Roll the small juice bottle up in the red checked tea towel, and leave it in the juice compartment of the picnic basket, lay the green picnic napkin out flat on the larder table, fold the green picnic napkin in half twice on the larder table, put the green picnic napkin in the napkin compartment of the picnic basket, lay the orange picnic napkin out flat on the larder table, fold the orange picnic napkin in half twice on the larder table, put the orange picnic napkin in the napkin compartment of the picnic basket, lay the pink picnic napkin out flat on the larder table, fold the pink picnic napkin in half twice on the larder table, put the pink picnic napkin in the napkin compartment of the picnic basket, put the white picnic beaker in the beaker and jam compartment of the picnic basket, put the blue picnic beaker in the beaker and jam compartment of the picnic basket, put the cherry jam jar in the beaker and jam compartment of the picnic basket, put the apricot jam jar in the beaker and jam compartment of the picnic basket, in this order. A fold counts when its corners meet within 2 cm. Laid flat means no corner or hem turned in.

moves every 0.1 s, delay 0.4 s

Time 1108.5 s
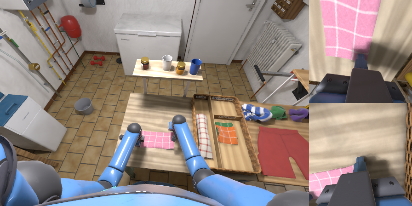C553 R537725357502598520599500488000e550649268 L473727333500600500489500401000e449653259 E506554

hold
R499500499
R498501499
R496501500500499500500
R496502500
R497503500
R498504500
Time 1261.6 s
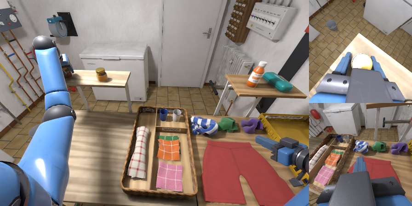C540 R607618334475550583596500529000e582650254 L373592431476581554591500541060e414589338 E513541

L500499500500500500496
hold
L500498499500500500496
L500495499
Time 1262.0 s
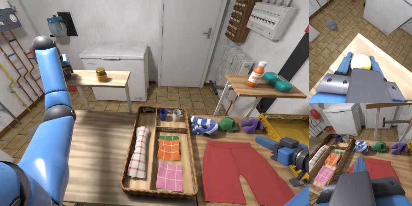C540 R607618334475550583596500529000e582650254 L373592431476581554591500541053e414589338 E513541

L500491500
L500487500
L501485499
L501489499500500500505
hold
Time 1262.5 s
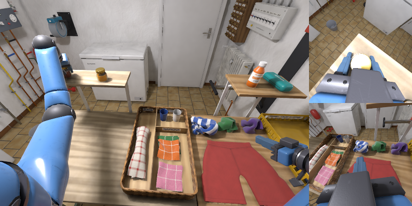C540 R607618334475550583596500529000e582650253 L373591431476581554591500541053e414588338 E513541

hold
hold
L505491500
L511482500500501500500
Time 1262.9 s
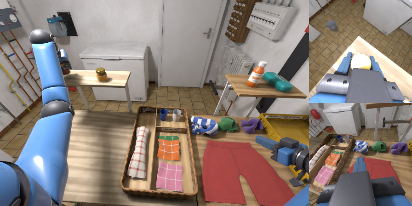C540 R607618334475550583596500529000e582650254 L373586431476581554591500541053e414584339 E513541

L518477500500503501500
L524477500500503500500
L528478501500503500500
L531480501500504500500
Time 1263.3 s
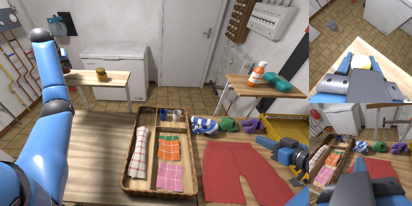C541 R607618334475550583596500529000e582650253 L375584431476581554591500541053e415583339 E513541

L532481501500505500500
L533482501500505500500
L537486500500505500500
L542491500500506500500
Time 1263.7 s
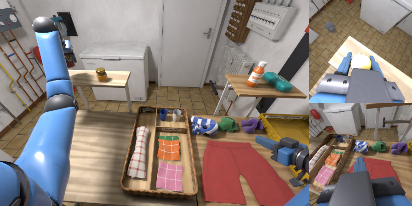C540 R607618334475550583596500529000e582650254 L386575431478581555593500536053e418579342 E513541

L545496502500506500500
L545498503500506500500
L543500501500505500500
L541500500500505499500
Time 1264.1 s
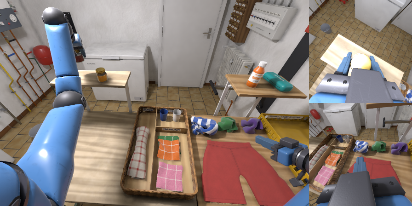C540 R607618334475550583596500529000e582650254 L404568432483581557596500528053e428578345 E513541

L542501500500506499500
L544502499500506500500
L545505499500506500500
L545506499500506500500
